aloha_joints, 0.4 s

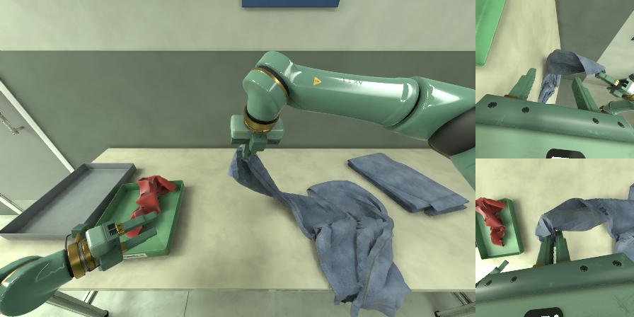R joints 110 22 -87 101 -128 102 42, 506 -28 1145, 37 12 -92, 12 -99 -8, 6. L joints 71 91 -109 134 -94 -20 63, 381 233 995, 68 -69 -25, 5 -30 95, 66. Torso joints 347. Base. Head 0 37. Camera 150 1 1397, 80 0 -60, 0 -100 0
[1.240, 1.586, -1.906, 2.347, -1.637, -0.346, 1.091, 0.60, 1.926, 0.382, -1.514, 1.763, -2.231, 1.782, 0.736, 0.06, 0.347, 0.000, 0.000, 0.000, 0.001, 0.649]

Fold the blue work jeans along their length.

[1.240, 1.586, -1.906, 2.347, -1.635, -0.346, 1.089, 0.60, 1.818, 0.460, -1.374, 1.720, -2.088, 1.718, 0.732, 0.06, 0.347, 0.000, 0.000, 0.000, 0.000, 0.651]
